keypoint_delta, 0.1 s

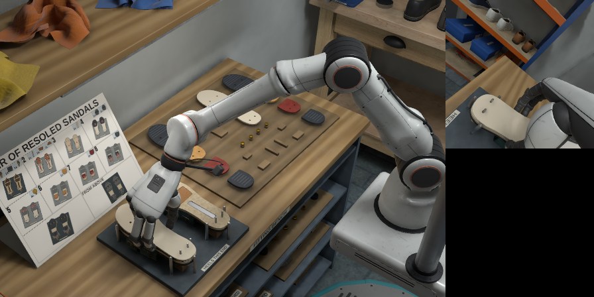R -145 1221 1066, -4 100 4, -61 1 -79, 61, tips 21 24 176, 34 105 178, 9 107 178, -15 61 79, -31 59 73. Base. Camera 2130, 1 66 76, 100 -2 0

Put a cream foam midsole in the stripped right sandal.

R499501501504500503499501496t500499500i500501500m500501500r500501500l500500501 B500500500
